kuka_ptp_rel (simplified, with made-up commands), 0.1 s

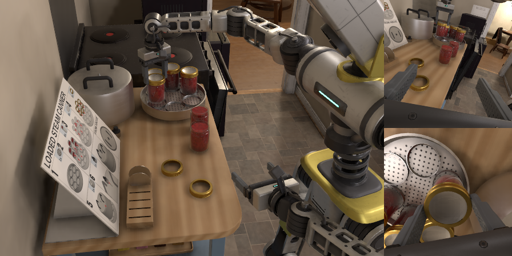R joints 67 87 -69 65 -91 86 -127, 347 -646 147, 0 -2 -100, 96 27 0, 69. L joints 55 54 -91 130 -43 10 -84, 278 -27 177, 2 -98 -17, -100 -2 -1, 94. Torso joints 485. Base. Camera 721 654 891, -30 -75 -59, -93 37 1

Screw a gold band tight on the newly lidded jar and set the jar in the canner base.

R: PTP_REL {A1 -0.50, A2 -0.12, A3 -0.30, A4 -0.12, A5 0.27, A6 -0.76, A7 -0.01}
R: GRIP(58.4)
